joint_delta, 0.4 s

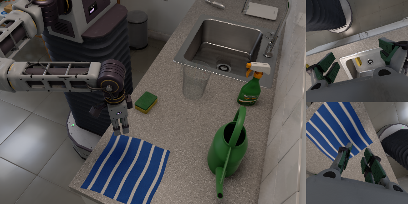R joints 77 87 -76 109 90 -91 -18, 479 -481 1054, 0 1 -100, -65 76 0, 36. L joints 89 81 -68 139 -74 104 -120, 349 281 1160, 0 0 -100, 0 100 0, 112. Torso joints 405. Camera 779 -889 1750, -26 60 -76, 91 41 1

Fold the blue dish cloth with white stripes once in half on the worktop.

R459564493425501550542500 L500499500500500500500500
